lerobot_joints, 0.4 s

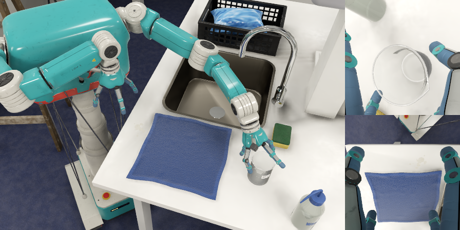R joints 102 14 -60 87 100 -102 5, 348 69 1133, 0 0 -100, 0 100 0, 126, tips 0 -73 123, 72 0 123, 0 72 123, -72 0 123. L joints 68 46 -46 46 -122 62 -66, 718 436 993, 55 11 -83, 21 -98 1, 98, tips 0 56 123, 92 0 112, 0 -56 123, -92 0 112. Torso joints 481. Camera 1139 -106 1923, -60 29 -75, 45 90 0
{"right_j1.pos": 102.2, "right_j2.pos": 14.4, "right_j3.pos": -60.2, "right_j4.pos": 86.9, "right_j5.pos": 99.6, "right_j6.pos": -102.1, "right_j7.pos": 5.3, "right_grip.pos": 100, "right_thumb_x.pos": 0.0, "right_thumb_y.pos": -72.5, "right_thumb_z.pos": 123.2, "right_index_x.pos": 72.4, "right_index_y.pos": 0.0, "right_index_z.pos": 123.3, "right_middle_x.pos": 0.0, "right_middle_y.pos": 72.4, "right_middle_z.pos": 123.3, "right_ring_x.pos": -72.4, "right_ring_y.pos": 0.0, "right_ring_z.pos": 123.3, "left_j1.pos": 67.6, "left_j2.pos": 45.8, "left_j3.pos": -46.4, "left_j4.pos": 45.9, "left_j5.pos": -122.3, "left_j6.pos": 62.4, "left_j7.pos": -65.7, "left_grip.pos": 78, "left_thumb_x.pos": 0.0, "left_thumb_y.pos": 55.9, "left_thumb_z.pos": 123.5, "left_index_x.pos": 91.9, "left_index_y.pos": 0.0, "left_index_z.pos": 112.3, "left_middle_x.pos": 0.0, "left_middle_y.pos": -55.6, "left_middle_z.pos": 123.1, "left_ring_x.pos": -91.9, "left_ring_y.pos": 0.0, "left_ring_z.pos": 112.3, "t1.pos": 481.1}

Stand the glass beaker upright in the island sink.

{"right_j1.pos": 102.2, "right_j2.pos": 14.4, "right_j3.pos": -60.2, "right_j4.pos": 86.9, "right_j5.pos": 99.6, "right_j6.pos": -102.1, "right_j7.pos": 5.3, "right_grip.pos": 100, "right_thumb_x.pos": 0.0, "right_thumb_y.pos": -72.5, "right_thumb_z.pos": 123.2, "right_index_x.pos": 72.3, "right_index_y.pos": 0.0, "right_index_z.pos": 123.3, "right_middle_x.pos": 0.0, "right_middle_y.pos": 72.3, "right_middle_z.pos": 123.3, "right_ring_x.pos": -72.3, "right_ring_y.pos": 0.0, "right_ring_z.pos": 123.3, "left_j1.pos": 67.5, "left_j2.pos": 45.9, "left_j3.pos": -46.5, "left_j4.pos": 46.2, "left_j5.pos": -122.4, "left_j6.pos": 62.4, "left_j7.pos": -65.6, "left_grip.pos": 67, "left_thumb_x.pos": 0.0, "left_thumb_y.pos": 45.4, "left_thumb_z.pos": 123.5, "left_index_x.pos": 96.0, "left_index_y.pos": 0.0, "left_index_z.pos": 108.2, "left_middle_x.pos": 0.0, "left_middle_y.pos": -46.4, "left_middle_z.pos": 123.0, "left_ring_x.pos": -96.0, "left_ring_y.pos": 0.0, "left_ring_z.pos": 108.2, "t1.pos": 481.1}
